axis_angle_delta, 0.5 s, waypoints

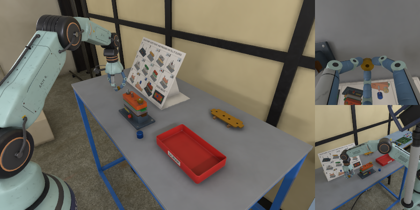R 418 484 75, 1 -1 -100, 54 84 0, 23, tips 0 -20 145, 17 10 145, -17 10 145. Base. Camera 185 -496 568, 37 76 -53, 89 -46 -4

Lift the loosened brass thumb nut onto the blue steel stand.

position: -0.4 4.5 -3.2; rotation: 0.01 0.00 -1.00 45.1; gripper: 0.9; thumb: 0.0 0.7 -0.3; index: -1.1 -0.4 -0.5; middle: 1.3 -0.6 -0.7
base: 0.0 0.0 0.0
